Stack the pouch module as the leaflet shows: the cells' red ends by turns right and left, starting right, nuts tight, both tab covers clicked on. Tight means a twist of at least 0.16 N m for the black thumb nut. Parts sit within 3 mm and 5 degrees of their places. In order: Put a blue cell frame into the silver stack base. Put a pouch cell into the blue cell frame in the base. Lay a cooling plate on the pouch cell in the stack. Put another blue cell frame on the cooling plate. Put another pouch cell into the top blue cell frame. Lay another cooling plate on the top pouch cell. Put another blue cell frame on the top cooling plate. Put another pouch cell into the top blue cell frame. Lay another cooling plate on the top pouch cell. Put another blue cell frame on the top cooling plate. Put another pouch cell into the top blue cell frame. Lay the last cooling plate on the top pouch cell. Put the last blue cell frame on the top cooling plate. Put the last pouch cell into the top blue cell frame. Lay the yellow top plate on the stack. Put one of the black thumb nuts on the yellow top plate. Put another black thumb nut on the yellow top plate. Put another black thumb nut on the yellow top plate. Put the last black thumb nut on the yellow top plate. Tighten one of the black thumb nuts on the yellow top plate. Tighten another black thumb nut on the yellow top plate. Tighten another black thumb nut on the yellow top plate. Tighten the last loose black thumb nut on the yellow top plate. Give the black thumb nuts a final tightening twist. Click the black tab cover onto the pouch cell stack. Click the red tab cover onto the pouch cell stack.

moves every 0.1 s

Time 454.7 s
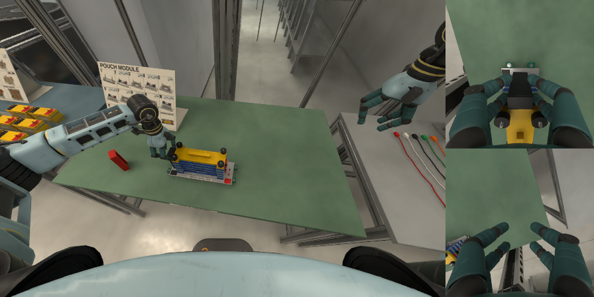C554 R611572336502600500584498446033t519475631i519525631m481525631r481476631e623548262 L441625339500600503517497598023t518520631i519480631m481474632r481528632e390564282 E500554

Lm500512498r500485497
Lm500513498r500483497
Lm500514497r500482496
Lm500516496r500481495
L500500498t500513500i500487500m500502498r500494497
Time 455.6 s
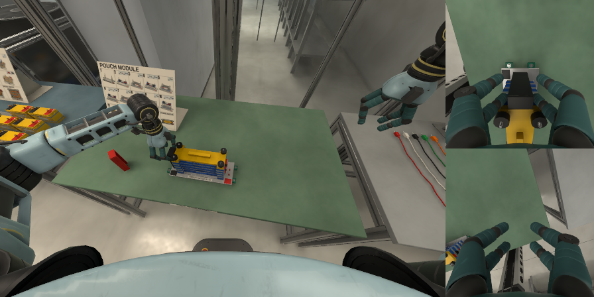C554 R611572336502600500584498446033t519475631i519525631m481525631r481476631e623547262 L441625338500600503518497598052t518534631i519466631m481472630r481529631e390564282 E500554

Lm500494500r500501499
Lm500495501r500501499
Lr500502500
L499494499
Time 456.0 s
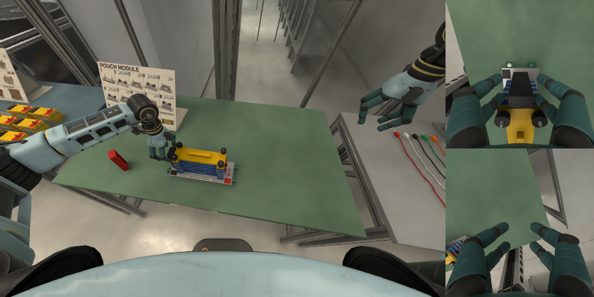C554 R611572336502600500584498446033t519475631i519525631m481525631r481476631e623548262 L441625338500600503518497598053t518535631i519465631m481466631r481531630e390564282 E500554

L499485499r500503501
L498473498500499500500t500502500i500498500m500498500r500505501
L495462497500498500500r500505501
L490461497500496500500
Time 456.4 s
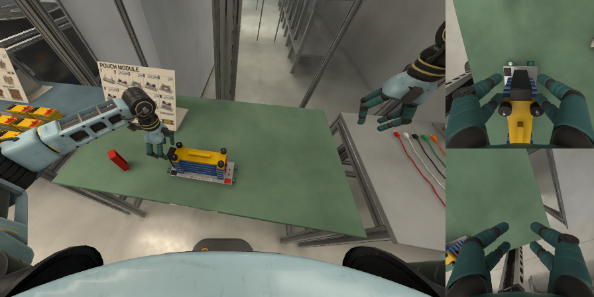C554 R611572336502600500584498446033t519475631i519525631m481525631r481476631e623547262 L441618338500600503517497599055t518536631i519464631m481464631r481535631e389562281 E500554

L481470498500493500500
L472482498499490500500
L465493497499488500500
L461498496500486500500
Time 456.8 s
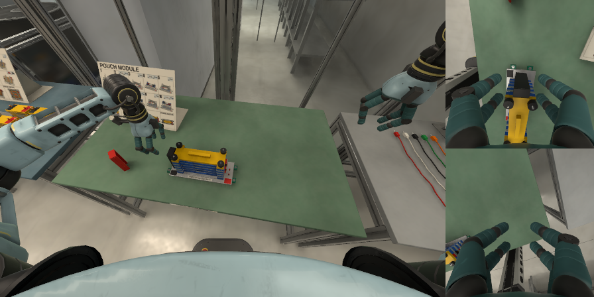C554 R611572336502600500584498446033t519475631i519525631m481525631r481476631e623548262 L433610338500600502507498600056t518536631i519464631m481464631r481537631e386559278 E500554

L460501496500486500500
L461501495500486501500
L462502495500486501500
L462502495500486501500
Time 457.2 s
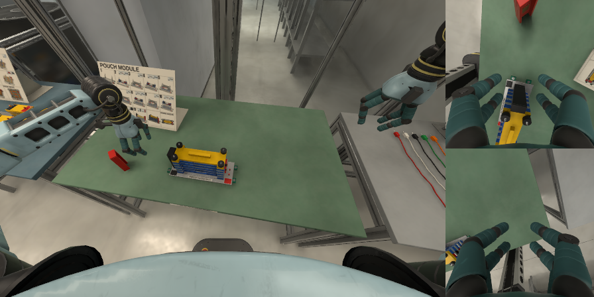C554 R611572336502600500584498446033t519475631i519525631m481525631r481476631e623548262 L421610336499600503491497600056t518536631i519464631m481464631r481537631e381557271 E500554

L462503495500486500500
L462503495500486500500
L462502496500486500500
L462501496500486500500
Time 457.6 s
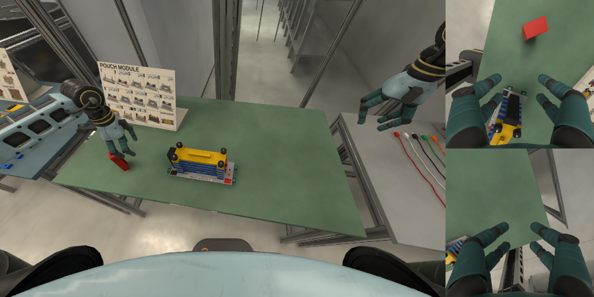C554 R611572336502600500584498446033t519475631i519525631m481525631r481476631e623548262 L408612335499600502475498597056t518536631i519464631m481464631r481537631e378556265 E500554

L463500497500486500500
L463501497500486501500
L463501497500486501500
L462502496500486501500
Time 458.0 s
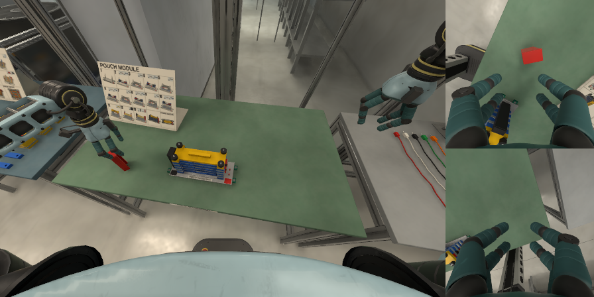C554 R611572336502600500584498446033t519475631i519525631m481525631r481476631e623548262 L396612334499600502460498592056t518536631i519464631m481464631r481537631e376555260 E500554

L461502496500485500500
L464506496500486500500
L470511496501488500500
L478512497501492501500
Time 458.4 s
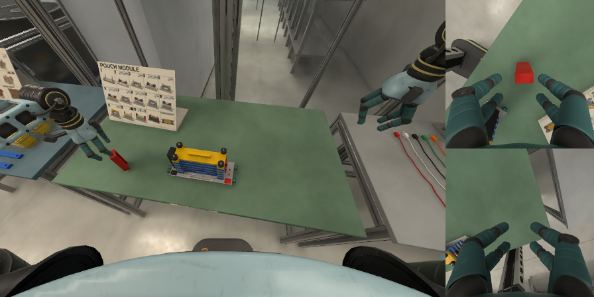C554 R611572336502600500584498446033t519475631i519525631m481525631r481476631e624548262 L385614333499600502446498584056t518536631i519464631m481464631r481537631e375554257 E500554

hold
L495503499500498501500
hold
hold
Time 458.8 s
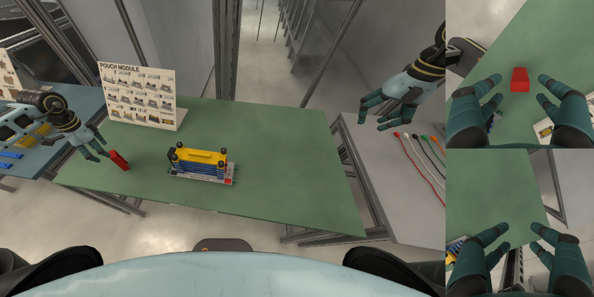C554 R611572336502600500584498446033t519475631i519525631m481525631r481476631e623548262 L381616333498600502443497582056t518536631i519464631m481464631r481537631e375554257 E500554

hold
hold
hold
L501500499
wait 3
L499507498
L499515498
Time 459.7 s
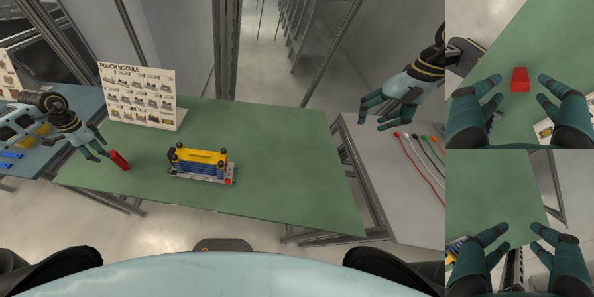C554 R611572336502600500584498446033t519475631i519525631m481525631r481476631e623548262 L382617333498600502443497582056t518536631i519464631m481464631r481537631e375554257 E500554

L498522498
L499525499
L499523500
L500519499
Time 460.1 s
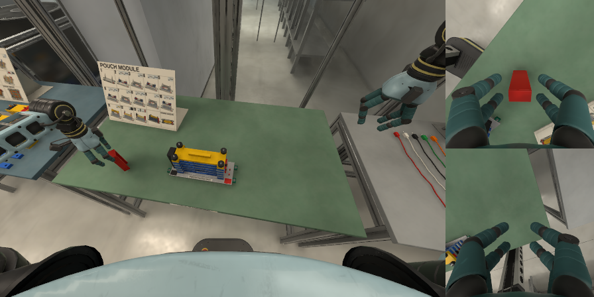C554 R611572336502600500584498446033t519475631i519525631m481525631r481476631e624548262 L381624333498600501443498582056t518536631i519464631m481464631r481537631e376556258 E500554

L500512499
hold
hold
Lt500494500i500506500m500506500r500494500
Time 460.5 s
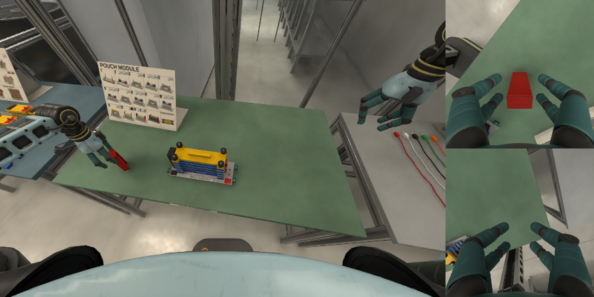C554 R611572336502600500584498446033t519475631i519525631m481525631r481476631e624548262 L381627333498600502443497582056t518536631i519464631m481464631r481537631e376557258 E500554

Lt500488500i500512500m500512500r500488500
Lt500488500i500512500m500512500r500488500
Lt500489500i500512500m500512500r500488500
Lt500498499i500504499m500505499r500495499
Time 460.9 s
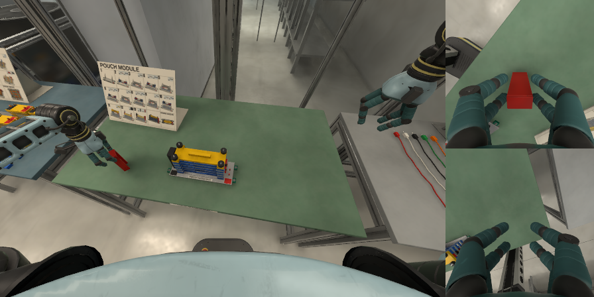C554 R611572336502600500584498446033t519475631i519525631m481525631r481476631e624548262 L381627333498600502443497582032t518524631i519475631m481473631r481528631e376557258 E500554

Lt500493497i500514496m500517495r500483495
Lt500485494i500525489m500530488r500470488
Lt500480491i500530484m500537482r500463482
Lt500486494i500521488
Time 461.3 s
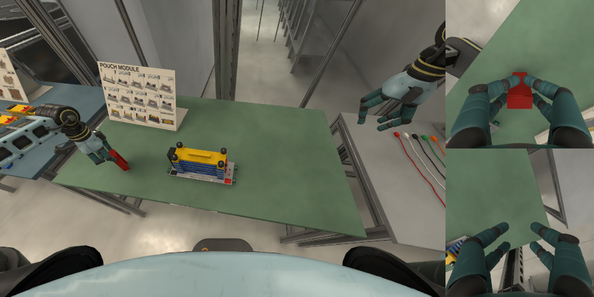C554 R611572336502600500584498446033t519475631i519525631m481525631r481476631e624548262 L381627333498600502443497582000t518509625i519497623m481474631r481526631e376557258 E500554

Lt500495498i500507496m500535484r500465484
Lt500498500i500503500m500531487r500469487
Lt500499500i500501500m500529488r500471488
Lt500500501i500500501m500527490r500473490
Lt500501501i500498501m500525491r500475491
Lt500502501i500497502m500523492r500477492
Lt500502500i500497501m500522492r500478492
Lt500502500i500496501m500521493r500479493
L504491498500503500500t500502500i500497501r500480493
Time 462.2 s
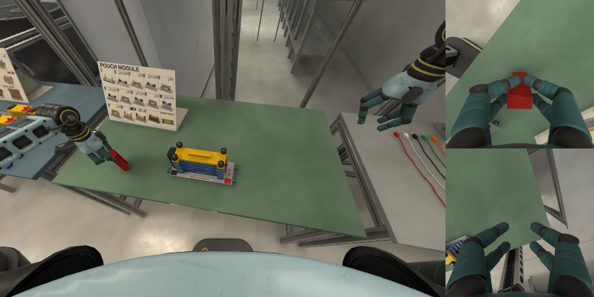C554 R611572336502600500584498446033t519475631i519525631m481525631r481476631e624548262 L381627333498600502443497582003t518513627i519493625m481474631r481526631e376557258 E500554

L511477497500509500500t500499499i500502499m500524491r500476491
L521465496500518499500t500495499i500507497m500529489r500471489
L531462496500527499500t500493497i500511494m500533485r500467486
L540463496500534500500
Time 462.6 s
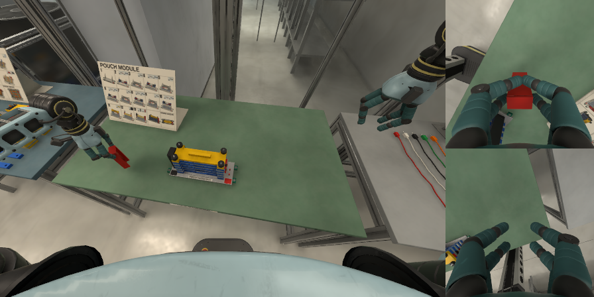C554 R611572336502600500584498446033t519475631i519525631m481525631r481476631e624548262 L388617332498600502461497592000t518509626i519497623m481474631r481526631e375555257 E500554

L546467496500539500500t500498499i500503499m500530488r500470488
L549468497500541500500t500500501i500500501m500527489r500473489e503495512
L551469497500543499500t500501501i500498501m500525491r500475491
L552469498499543499500t500502501i500498501m500524492r500476492
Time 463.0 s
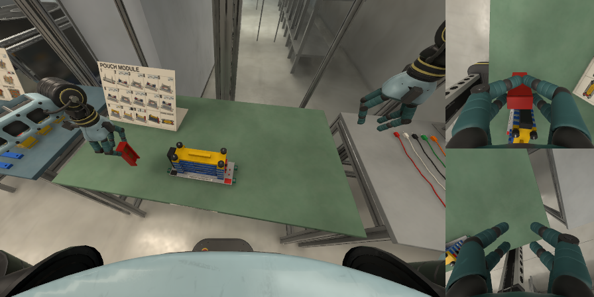C554 R611572336502600500584498446033t519475631i519525631m481525631r481476631e623548262 L404607332499600503507497600000t518511627i519496624m481474631r481526631e376553259 E500554

L552471497499542500500i500497501m500522492r500478492
L552472497500542500500t500502501i500497501m500521493r500479493
L552473496500542500500
L552472496500542499500t500501500i500499501m500522493r500478493
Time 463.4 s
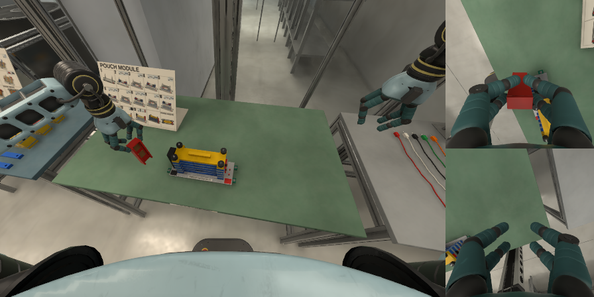C554 R611572336502600500584498446033t519475631i519525631m481525631r481476631e623548262 L421598332500600503552498585003t518513627i519493625m481474631r481526631e379553267 E500554

L552471496500541499500t500500499i500501500m500523492r500477492
L552472496500541499500t500499499
L554476497500543500500t500498499i500503498m500524491r500475491
L554482497500544500500t500497499i500505497m500527489r500472489
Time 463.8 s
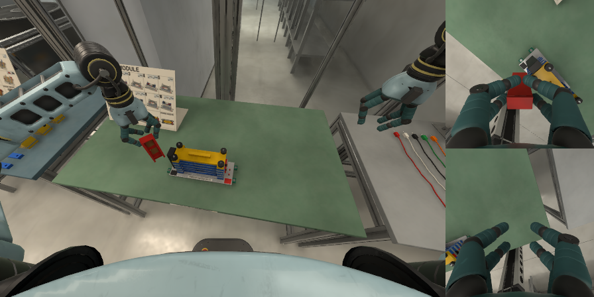C554 R611572336502600500584498446033t519475631i519525631m481525631r481476631e623548262 L439590332501600502586498552000t518511626i519495624m481474631r481526631e385553277 E500554

L554488496500544500500t500497499m500528489e528496534
L554494495499544499500e526489530
L555497494500545499500t501500500i500500501m500526490r500474490
L556500495500545499500t500501500i500499501m500525491r500475491
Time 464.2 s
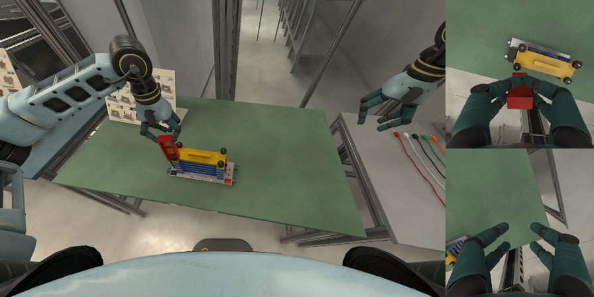C554 R611572336502600500584498446033t519475631i519525631m481525631r481476631e623547262 L458587330502600501600498503000t519510626i519496624m481474631r481526631e394551288 E500554

L556500496500544499500t500501501i500498501m500524492r500476492e535492529
Re499500503 L556501496500544499500t500501501m500523492r500477492e538488527
L557501496500545499500
L557500496500545499500t500501500m500522492
